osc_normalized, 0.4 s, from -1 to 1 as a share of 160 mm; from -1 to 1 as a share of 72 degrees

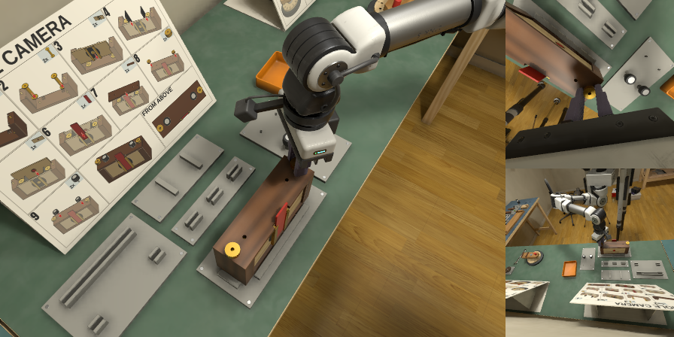R 621 150 102, 0 0 -100, 94 -34 0, 21. Camera 381 416 636, 43 -31 -85, -58 -81 1

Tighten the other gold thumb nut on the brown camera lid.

[-0.004, -0.001, -0.001, 0.000, 0.002, -0.524, 0.74]
